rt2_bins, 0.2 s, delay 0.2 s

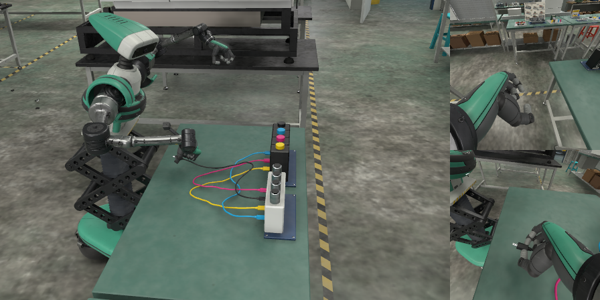R 396 -353 857, -48 14 -87, 31 95 -2, 3, tips 18 34 106, 18 58 107, 6 45 62, -10 43 55, -22 42 50. L 494 293 1043, 12 -54 -84, -98 -21 0, 18, tips 17 -24 107, 17 -70 108, 6 -43 74, -10 -40 66, -21 -39 60. Base. Camera 799 -1887 1754, -12 87 -48, 99 13 -3

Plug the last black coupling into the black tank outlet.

0 136 133 132 126 128 98 255 128 129 128 129 127 128 128 128 128 128 128 128 128 128 128 128 128 128 128 128 128 206 128 128 128 128 128 128 128 128 128 128 128 128 128 128 128 128 128 128
